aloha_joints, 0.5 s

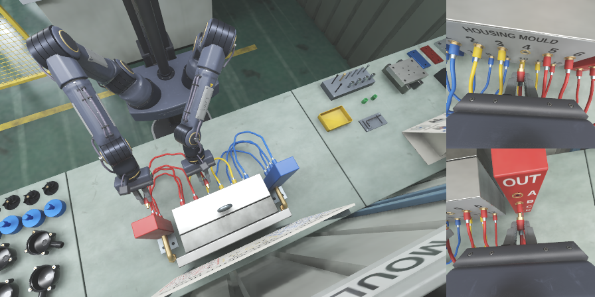R joints -13 25 -14 96 -27 31 19, 585 -244 211, 50 -2 -87, -5 -100 0, 15. L joints -28 49 4 83 -55 44 67, 592 -24 164, 50 2 -87, 4 -100 0, 15. Torso joints 510. Base. Camera 819 -55 1019, -35 16 -92, 39 92 1
[-0.496, 0.855, 0.063, 1.453, -0.958, 0.764, 1.171, 0.14, -0.223, 0.443, -0.248, 1.673, -0.465, 0.542, 0.323, 0.14, 0.510, 0.000, 0.000, 0.000]

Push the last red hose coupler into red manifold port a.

[-0.470, 0.884, 0.092, 1.445, -0.992, 0.744, 1.156, 0.00, -0.161, 0.460, -0.195, 1.624, -0.419, 0.561, 0.217, 0.00, 0.511, 0.000, 0.000, 0.000]
